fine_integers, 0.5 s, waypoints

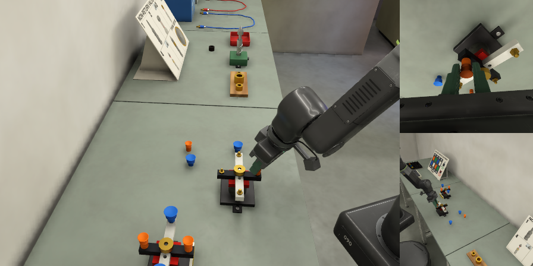R 330 -261 955, 15 -33 -93, 90 44 -1, 20. Base. Camera 656 263 1522, -25 -75 -61, -95 31 0
32974,-26108,95465,14914,23887,-2920,2007,0,0,0

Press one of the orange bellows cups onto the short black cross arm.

32943,-26052,95423,14916,23893,-2913,4260,6,7,0
